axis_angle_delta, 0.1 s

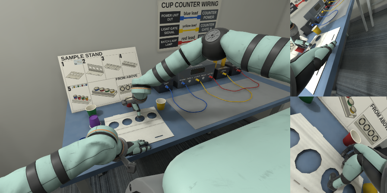R 596 28 4, -14 1 -99, 99 -4 -14, 33, tips 12 8 92, 13 71 93, 5 36 62. L 352 116 -3, -12 -5 -99, -69 72 4, 25, tips 47 -87 62, 22 -120 81, 4 -129 86. Base. Camera 53 185 444, 80 -31 -51, -38 -93 -4

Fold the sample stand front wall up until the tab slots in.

right position: 0.0 0.1 0.1; rotation: 0.04 0.93 0.36 0.1; gripper: 3.2; thumb: 0.0 0.0 0.1; index: 0.1 -0.4 0.0; middle: 0.0 0.0 0.0
left position: -0.1 0.1 -0.5; rotation: 0.64 0.77 0.01 2.1; gripper: 0.9; thumb: 0.0 0.0 0.0; index: 0.0 0.0 0.0; middle: -0.1 1.1 1.1
